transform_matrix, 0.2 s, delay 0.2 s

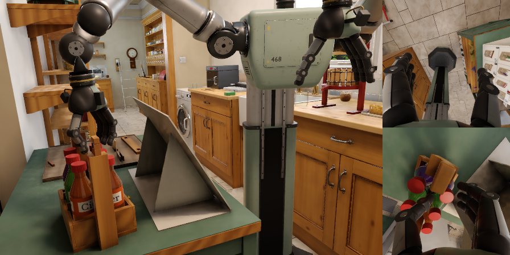R 424 -620 1033, -5 4 -100, -86 51 6, 47, tips 0 -35 145, 23 30 147, 0 30 147, -23 30 147. L 484 -42 1175, 0 0 -100, 0 -100 0, 126, tips 0 76 145, 23 -74 147, 0 -74 147, -23 -74 147. Base. Camera 1130 -383 1227, -97 2 -23, 3 100 -5
right matrix: -0.509 -0.860 -0.047 0.424 -0.861 0.507 0.042 -0.620 -0.012 0.062 -0.998 1.033; gripper: 0.047; thumb: 0.000 -0.035 0.145; index: 0.023 0.030 0.147; middle: 0.000 0.030 0.147; ring: -0.023 0.030 0.147
left matrix: 1.000 0.000 -0.002 0.484 0.000 -1.000 0.002 -0.042 -0.002 -0.002 -1.000 1.175; gripper: 0.126; thumb: 0.000 0.076 0.145; index: 0.023 -0.074 0.147; middle: 0.000 -0.074 0.147; ring: -0.023 -0.074 0.147
base: 0.000 0.000 0.000

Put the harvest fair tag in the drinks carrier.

right matrix: -0.509 -0.860 -0.047 0.424 -0.861 0.507 0.042 -0.620 -0.012 0.062 -0.998 1.066; gripper: 0.044; thumb: 0.000 -0.032 0.145; index: 0.023 0.030 0.146; middle: 0.000 0.031 0.147
left matrix: 1.000 0.000 -0.001 0.484 0.000 -1.000 0.002 -0.042 -0.001 -0.002 -1.000 1.175
